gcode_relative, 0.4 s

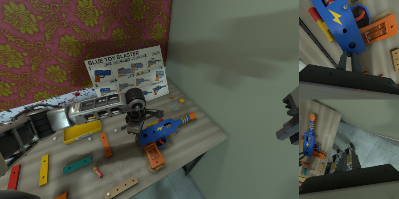R 322 -269 287, 0 0 -100, -26 -97 0, 15. L 385 122 55, 0 0 -100, -100 2 0, 15. Base. Head 12 45. Camera 120 17 546, 69 15 -71, 21 -98 0

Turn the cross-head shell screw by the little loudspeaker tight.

T2 G91 G1 X0.0 Y0.0 Z0.0 A0.0 B0.0 C0.3 S10.9
